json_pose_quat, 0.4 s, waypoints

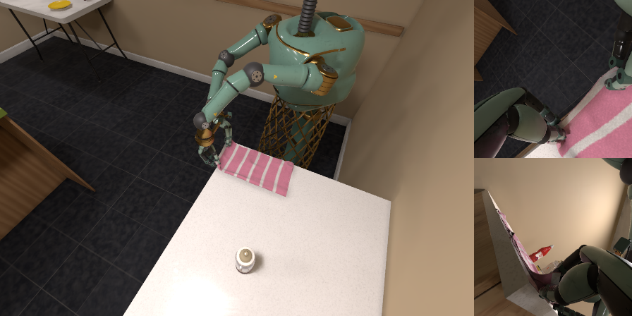R 389 138 17, 12 75 -65, -18 66 73, 0, tips 12 31 105, 15 43 105, 4 40 106. L 460 208 15, -43 49 -76, -64 42 64, 0, tips 12 -33 106, 17 -42 105, 2 -40 105. Camera 539 676 714, -19 -54 -82, -94 33 0
{"right": {"position": [0.389, 0.138, 0.017], "rotation": [0.091, -0.061, 0.906, 0.408], "gripper": 0.000, "thumb": [0.012, 0.031, 0.105], "index": [0.015, 0.043, 0.105], "middle": [0.004, 0.040, 0.106]}, "left": {"position": [0.460, 0.208, 0.015], "rotation": [0.088, 0.419, -0.839, -0.335], "gripper": 0.000, "thumb": [0.012, -0.033, 0.106], "index": [0.017, -0.042, 0.105], "middle": [0.002, -0.040, 0.105]}}

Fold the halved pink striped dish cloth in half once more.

{"right": {"position": [0.394, 0.135, 0.033], "rotation": [0.108, -0.072, 0.913, 0.386], "thumb": [0.015, 0.053, 0.096], "index": [0.016, 0.030, 0.100], "middle": [0.004, 0.032, 0.102]}, "left": {"position": [0.464, 0.205, 0.032], "rotation": [0.077, 0.426, -0.847, -0.309], "thumb": [0.015, -0.054, 0.097], "index": [0.016, -0.027, 0.099], "middle": [0.004, -0.035, 0.102]}}
